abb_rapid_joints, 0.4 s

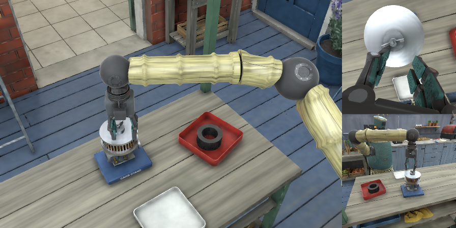R joints 121 18 67 69 -59 -90 -90, 874 -38 987, 0 0 -100, -71 -70 0, 49. Torso joints 402. Base. Camera 277 428 1808, 46 -53 -71, -75 -66 0
MoveAbsJ [121.0,18.3,67.2,68.8,-58.6,-90.2,-90.1], vmax, fine, tool0;
g_MoveTo 49.0;
Set_torso [401.9];
Set_base [0.0,0.0,0.0];

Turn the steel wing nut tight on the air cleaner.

MoveAbsJ [117.7,15.9,69.0,60.0,-60.7,-92.9,-110.9], vmax, fine, tool0;
g_MoveTo 49.7;
Set_base [0.2,0.0,0.0];
